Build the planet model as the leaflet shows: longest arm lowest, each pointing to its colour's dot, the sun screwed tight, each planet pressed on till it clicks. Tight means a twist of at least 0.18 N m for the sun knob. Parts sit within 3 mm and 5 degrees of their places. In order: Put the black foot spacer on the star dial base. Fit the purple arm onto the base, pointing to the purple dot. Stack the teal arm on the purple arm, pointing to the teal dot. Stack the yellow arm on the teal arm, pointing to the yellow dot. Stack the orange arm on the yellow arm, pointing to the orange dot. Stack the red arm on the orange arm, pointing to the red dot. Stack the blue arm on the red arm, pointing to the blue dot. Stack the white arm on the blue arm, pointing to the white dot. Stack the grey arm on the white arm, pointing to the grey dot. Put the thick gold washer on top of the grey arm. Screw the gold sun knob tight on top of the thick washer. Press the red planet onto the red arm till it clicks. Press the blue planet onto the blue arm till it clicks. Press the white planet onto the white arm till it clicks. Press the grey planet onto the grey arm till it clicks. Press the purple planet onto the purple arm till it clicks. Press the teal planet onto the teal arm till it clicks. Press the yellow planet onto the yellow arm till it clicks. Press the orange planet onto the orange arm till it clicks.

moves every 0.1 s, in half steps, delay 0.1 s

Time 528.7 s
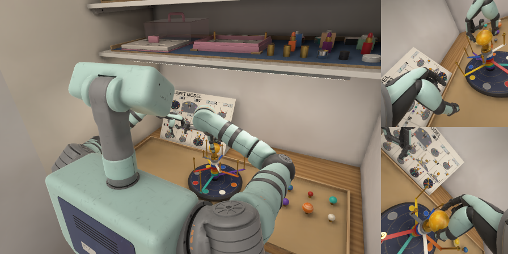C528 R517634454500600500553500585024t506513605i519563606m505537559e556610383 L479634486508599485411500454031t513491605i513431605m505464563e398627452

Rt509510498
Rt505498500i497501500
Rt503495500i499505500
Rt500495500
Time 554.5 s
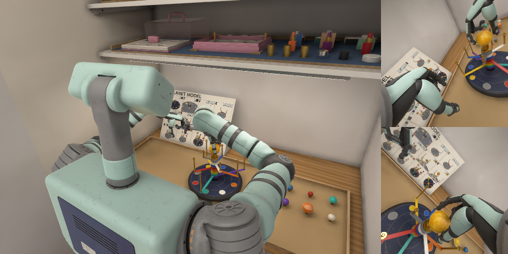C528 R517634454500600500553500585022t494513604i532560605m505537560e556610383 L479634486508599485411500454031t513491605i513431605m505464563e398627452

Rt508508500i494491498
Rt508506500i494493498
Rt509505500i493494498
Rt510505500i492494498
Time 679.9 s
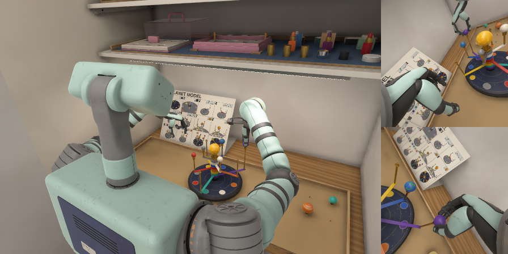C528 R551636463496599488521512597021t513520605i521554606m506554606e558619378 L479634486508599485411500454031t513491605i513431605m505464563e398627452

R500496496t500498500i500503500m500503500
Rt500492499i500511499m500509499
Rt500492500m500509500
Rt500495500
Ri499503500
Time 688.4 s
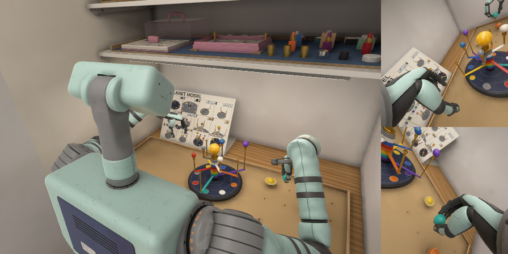C528 R577646419499600497517503598018t513523604i521554605m506553605e569646339 L479634486508599485411500454031t513491605i513431605m505464563e398627452

R424474499499466503500e501492518
R421472494497466502500e505488520
R418470493497466502500e508482518
R419468490498468501500e509478520
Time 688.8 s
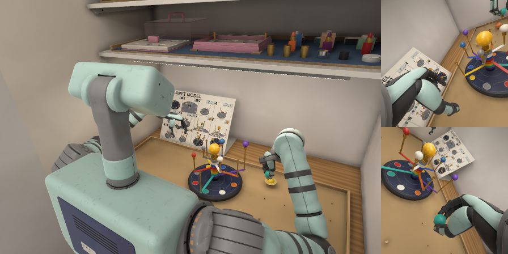C528 R560641418500600495492505600018t513523604i521554605m506553605e570644342 L479634486508599485411500454031t513491605i513431605m505464563e398627452

R420468488499468503500e508478523
R418470489497466504500e507476528
R417470491497466502500e501474534
R419474495498466501500e494478538
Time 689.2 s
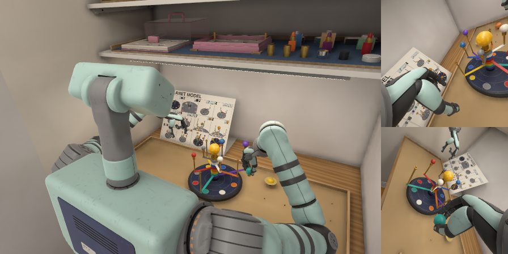C528 R543634416501600494468506594018t513523604i521554605m506553605e572639347 L479634486508599485411500454031t513491605i513431605m505464563e398627452

R421480498498468501500e487484542
R422486504497468502500e479490548
R426490511498466501500e471494551
R432494517498466501500e466498549
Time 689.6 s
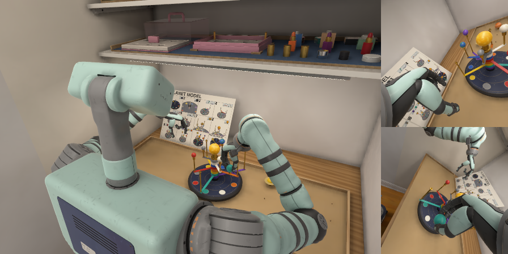C528 R525631417503600493445508583018t513523604i521554605m506553605e569635356 L479634486508599485411500454031t513491605i513431605m505464563e398627452

R436496520498468501500e461498549
R435498523500468500500e457500549
R436498524500470500500e451500548
R440500524500478500500e450502542
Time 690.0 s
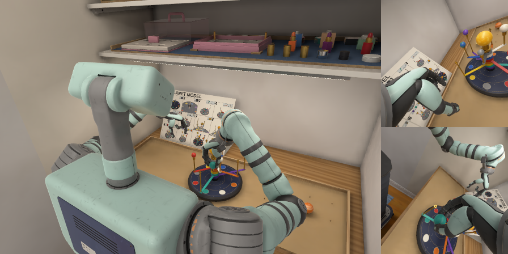C528 R511631422506600493426509567018t513523604i521554605m506553605e561634368 L479634486508599485411500454031t513491605i513431605m505464563e398627452

R447504520500488500500t502519494
R463508512
R482508505503498501500
R496506500
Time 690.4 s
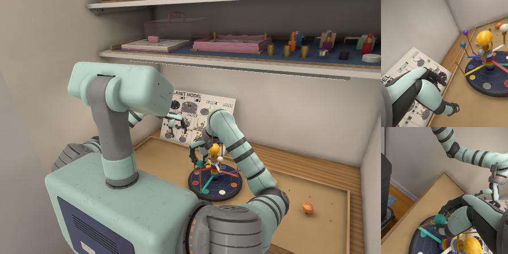C528 R501633427506599492421510560018t513523604i521554605m506553605e552634375 L479634486508599485411500454031t513491605i513431605m505464563e398627452

hold
hold
hold
hold
hold
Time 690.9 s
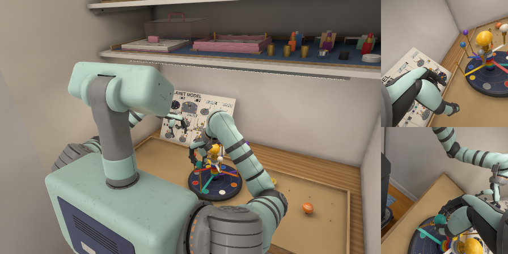C528 R500633427506600493421509560018t513523604i521554605m506553605e551635375 L479634486508599485411500454031t513491605i513431605m505464563e398627452

hold
R503498494
hold
hold
hold
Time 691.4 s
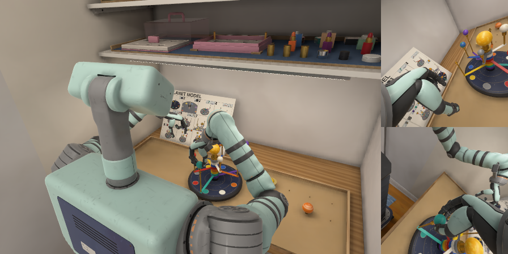C528 R501633427506600493421509560018t513523604i521554605m506553605e551635374 L479634486508599485411500454031t513491605i513431605m505464563e398627452

R499498498498500501500
R499498498497500499500
R501498497495500496500
R501500497493500495500
R501500497493500495500
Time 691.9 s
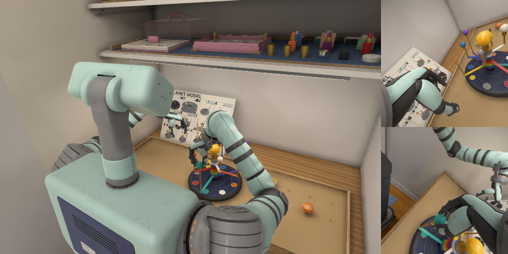C528 R501634427507599491421512560018t513523604i521554605m506553605e552634375 L479634486508599485411500454031t513491605i513431605m505464563e398627452

R501500497494500497500
hold
R501498497497500499500
hold
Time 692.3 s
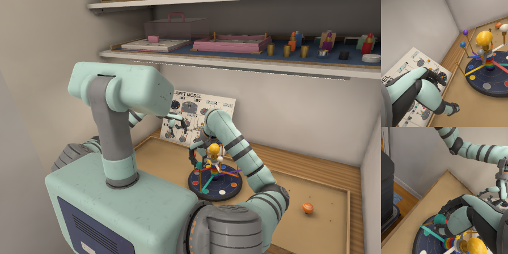C528 R501634427510599486421516559018t513523604i521554605m506553605e553631376 L479634486508599485411500454031t513491605i513431605m505464563e398627452

Rt503519494i498491497m500492497
hold
hold
hold
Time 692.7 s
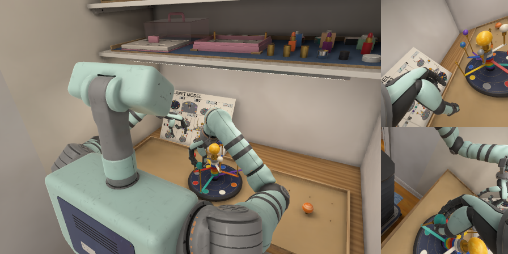C528 R501634427510598485421517559018t513523604i520554605m506553605e553631376 L479634486508599485411500454031t513491605i513431605m505464563e398627452

R499500498
Rt501513496i498493498m499495498
hold
R500498496
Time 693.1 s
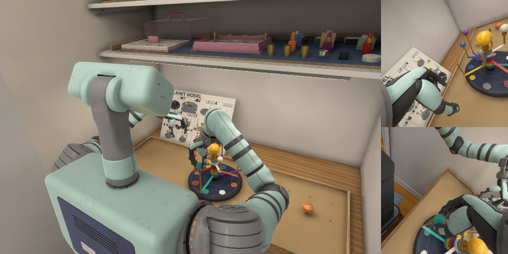C528 R500635427510598485421517559018t514523604i520554605m506553605e552631376 L479634486508599485411500454031t513491605i513431605m505464563e398627452

Ri499493498
R501500497
hold
R501500497
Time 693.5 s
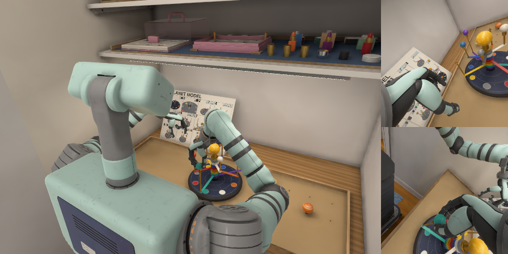C528 R500635427510598485421517559018t514523604i520554605m505553605e552632376 L479634486508599485411500454031t513491605i513431605m505464563e398627452

hold
R501500497
R501500497
R500502496
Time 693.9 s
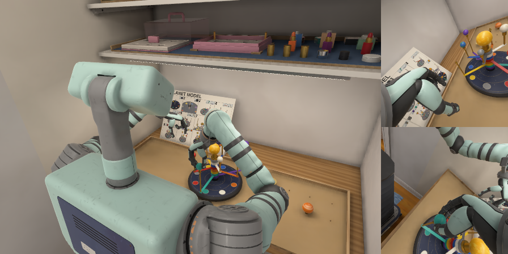C528 R500636427510598485421517559018t514523604i520554605m505553605e552632376 L479634486508599485411500454031t513491605i513431605m505464563e398627452

R500502496
hold
R501500497
R501502497t500513496
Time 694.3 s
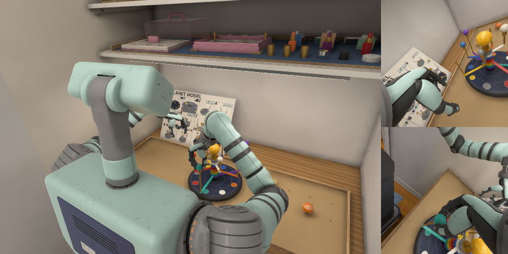C528 R500636427510598485421517559018t514523604i520554605m505553605e552633376 L479634486508599485411500454031t513491605i513431605m505464563e398627452

hold
Rt500515496i499492498
Rt500517495m500494498
Rt500519494i498490497m500493498
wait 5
R503498496
R503496496
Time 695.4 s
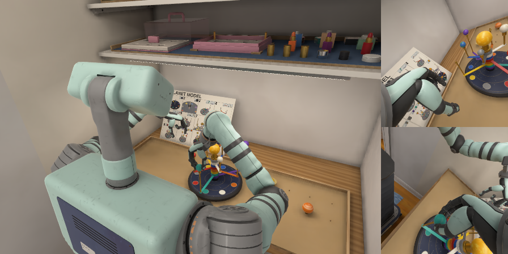C528 R500637427510598485421517559018t513523604i519554605m505553605e552633376 L479634486508599485411500454031t513491605i513431605m505464563e398627452

R502494499e494502501
R501494497t499516496i499492498m500494498
Rt499513496i499493498m500496498
hold
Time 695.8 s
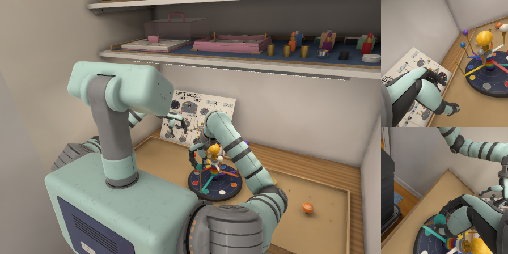C528 R500636427510598485421517559018t513523604i519554605m505553606e551633376 L479634486508599485411500454031t513491605i513431605m505464563e398627452

Rm500495498
hold
hold
hold
R501494497
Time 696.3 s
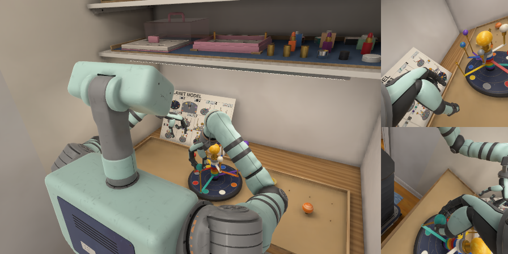C528 R500636427510598485421517559018t512523604i519554605m505553605e551633376 L479634486508599485411500454031t513491605i513431605m505464563e398627452

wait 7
Rt500506499i500496499m500497499
Rt501500500i500499500m500499500
Rt500499500i500501500m500501500
Rt500499500i500502500m500502500
Rt500499500i500503500m500503500
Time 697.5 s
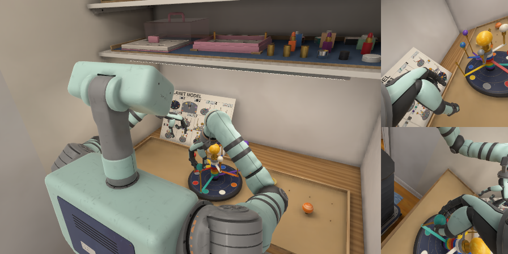C528 R501636427510598485421517559021t513521604i520555606m505554606e552633376 L479634486508599485411500454031t513491605i513431605m505464563e398627452

Rt500498500i500503500m500503500
Rt500492500i500508500m500510500
Rt500487500i500513500m500514500
Rt500483500i500517500m500518500
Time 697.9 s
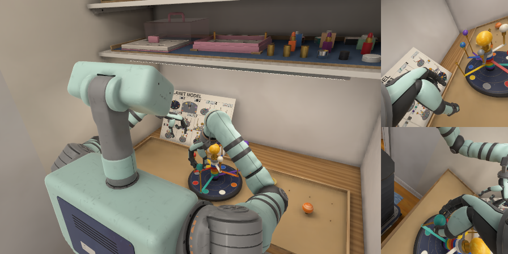C528 R500636427510598485421517559027t512519604i520559606m505558606e552633376 L479634486508599485411500454031t513491605i513431605m505464563e398627452

Rt500486500i500514500m500514500
hold
hold
hold
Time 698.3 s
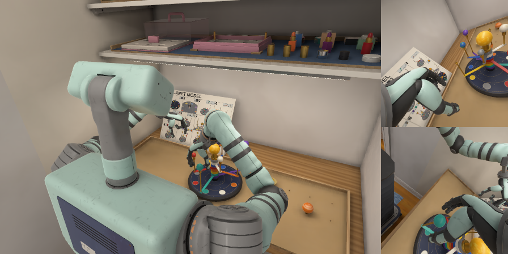C528 R500636427510598485421517559061t512502605i520576606m505576606e552633376 L479634486508599485411500454031t513491605i513431605m505464563e398627452

hold
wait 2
R501490497
R501476497
R511466491502504499500
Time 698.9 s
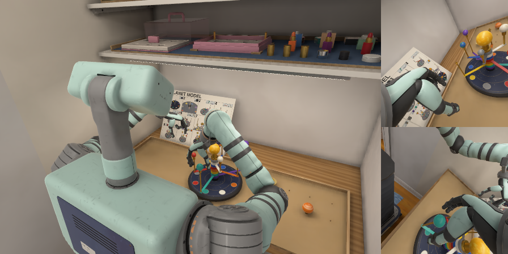C528 R500635427510598485421517559064t512500604i520577606m505577606e552632376 L479634486508599485411500454031t513491605i513431605m505464563e398627452

R532464480503512501500
R554472470504520503500e545492470
R572486464504526503500e552506453
R581496461504530503500e554512440
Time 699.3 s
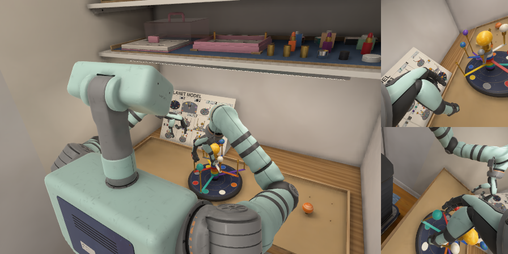C528 R507629424508599486426515566064t512500604i520577606m505577606e559628373 L479634486508599485411500454031t513491605i513431605m505464563e398627452

R581500464504532503500e549512436
R579504474503532501500e539514439
R580508487503532501500e526518449
R581512505504532500500
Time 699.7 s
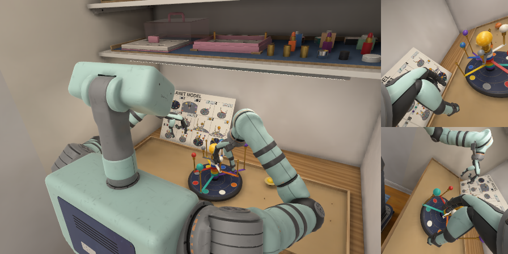C528 R525629417503599488444511582064t512500604i520577606m505577606e570631360 L479634486508599485411500454031t513491605i513431605m505464563e398627452

R581518521504530500500
R579522531504530500500
R577526535506530499500e479532496
R572526538505530497500e473532506
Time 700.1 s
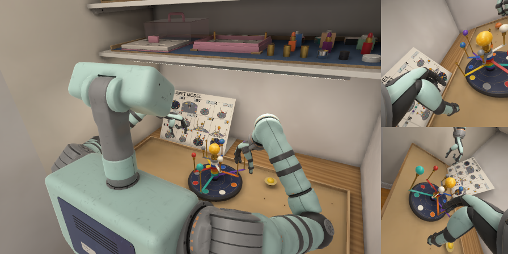C528 R543633421499600491465508593064t512500604i520577606m505577606e571636352 L479634486508599485411500454031t513491605i513431605m505464563e398627452

R564526540505532497500e472526511
R558528546505532497500
R554530548507532496500
R552532551507532496500
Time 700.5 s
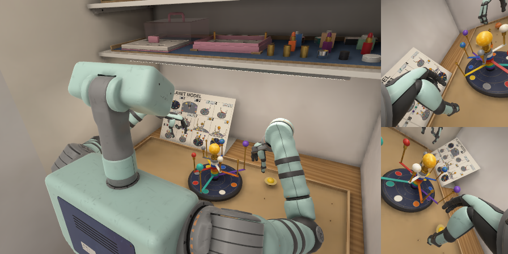C528 R558640431498600494488505599064t512500604i520577606m505577606e566641354 L479634486508599485411500454031t513491605i513431605m505464563e398627452

R550534552507532496500
R550542548507532496500
R548554542507528496500
R536560528505520497500
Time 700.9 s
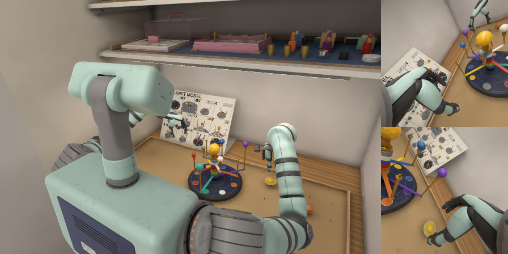C528 R570649443498600498513502599064t512501604i520577606m505577606e562643358 L479634486508599485411500454031t513491605i513431605m505464563e398627452

R522560506
R510550494503502496500
R503532494
R500516496
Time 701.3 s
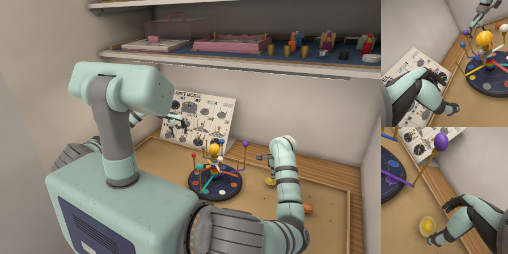C528 R576662446500600500522500598064t512501604i520577606m505577606e560646356 L479634486508599485411500454031t513491605i513431605m505464563e398627452

R499504498
hold
hold
hold
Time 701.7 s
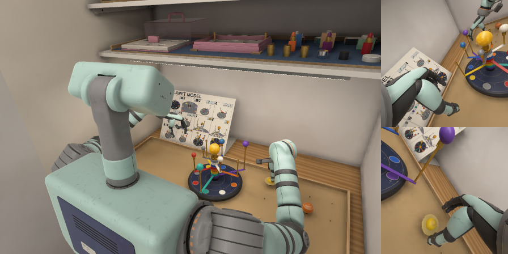C528 R576664446500600501522499598064t512501604i520577606m505577606e560647355 L479634486508599485411500454031t513491605i513431605m505464563e398627452

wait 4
R499502498
R500510500
R500522500
R498532501
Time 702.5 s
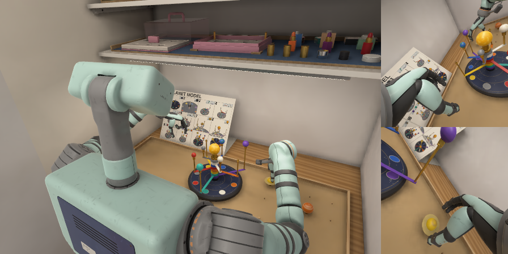C528 R576666446500600501522499598064t512501604i520577606m505577606e559647355 L479634486508599485411500454031t513491605i513431605m505464563e398627452

R497530499
R498524497
R501516497
R501508497
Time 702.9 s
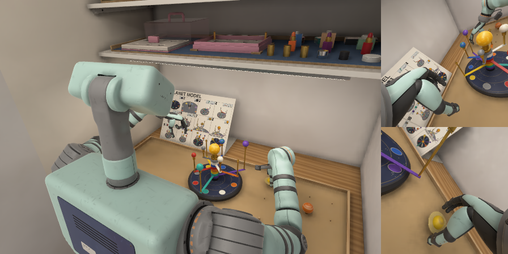C528 R576672446500600501522499598064t512501604i520577606m505577606e558649354 L479634486508599485411500454031t513491605i513431605m505464563e398627452

R499502498
hold
hold
R500498496t500503500i500499500m500498500
Rt500505500i500496500m500496500
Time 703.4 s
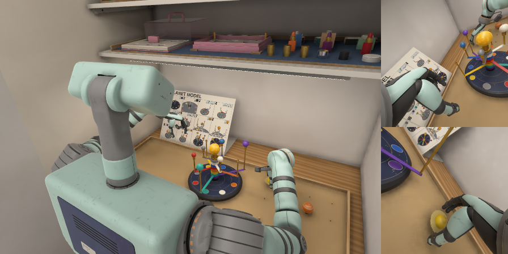C528 R576674446500600501522499598064t512501604i520577606m505577606e558650354 L479634486508599485411500454031t513491605i513431605m505464563e398627452

hold
Rt500505500i500496500m500495500
Rt500505500i500496500m500495500
Ri500496500m500495500
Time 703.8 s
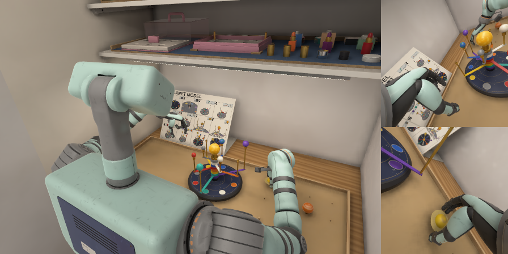C528 R576674446500600501522499598055t512505604i520573606m505573606e558650353 L479634486508599485411500454031t513491605i513431605m505464563e398627452

Rt500504500i500496500m500494499
Rt500504500i500496500m500494499
Rt500499500i500496500m500499500
Ri500495500
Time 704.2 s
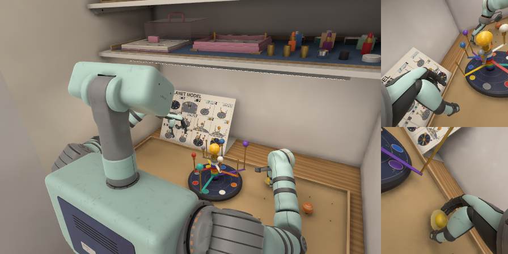C528 R576674446500600501522499598047t513508605i520569606m505568605e558650353 L479634486508599485411500454031t513491605i513431605m505464563e398627452

Rt500503500i500499500m500498500
Rt501509500i500498500m500496499
Rt501515498i500496499m500493498
hold
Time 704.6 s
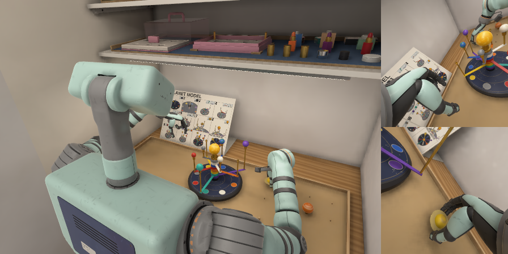C528 R576674446500600501522499598046t513508605i520568606m505567606e558650353 L479634486508599485411500454031t513491605i513431605m505464563e398627452

Rt501514498i499493499m500493498
Rm500493499
hold
R501494497t500513499
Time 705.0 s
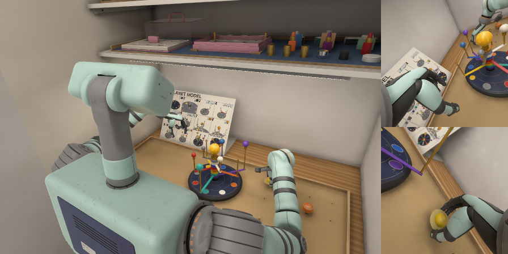C528 R576674446500600501522499598044t513510604i520568605m505567605e558650353 L479634486508599485411500454031t513491605i513431605m505464563e398627452

R501492497
R499490498
R499486498
R499482498t501513498i500493499m500494498
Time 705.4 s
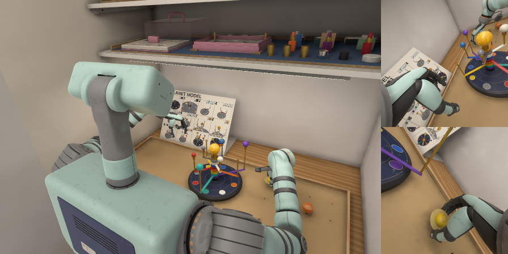C528 R576674446500600501522499598039t513513604i520565605m505563605e558650353 L479634486508599485411500454031t513491605i513431605m505464563e398627452

R499482498t501508498i500494499m500494499
R499498498t500506499i500494500m500494500
Rt500505499
Ri500496500m500496500
